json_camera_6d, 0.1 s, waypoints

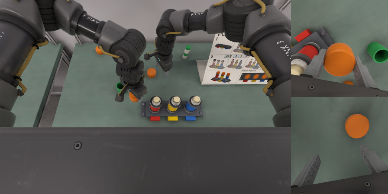R 89 -152 753, 1 41 91, -42 -82 37, 80. L -48 -7 623, 0 41 91, -71 -64 29, 53. Base. Camera 714, 0 -41 -91
{"right": {"position": [0.089, -0.152, 0.753], "rotation": [-0.905, 0.391, -0.167, -0.424, -0.825, 0.373], "gripper": 0.080}, "left": {"position": [-0.048, -0.007, 0.623], "rotation": [-0.700, 0.653, -0.289, -0.714, -0.637, 0.290], "gripper": 0.053}, "base": [0.000, 0.000, 0.000]}

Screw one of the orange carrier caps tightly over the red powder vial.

{"right": {"position": [0.090, -0.151, 0.752], "rotation": [-0.907, 0.386, -0.166, -0.420, -0.827, 0.373], "gripper": 0.080}, "left": {"position": [0.002, -0.010, 0.592], "rotation": [-0.707, 0.642, -0.297, -0.707, -0.645, 0.288], "gripper": 0.043}, "base": [0.000, 0.000, 0.000]}
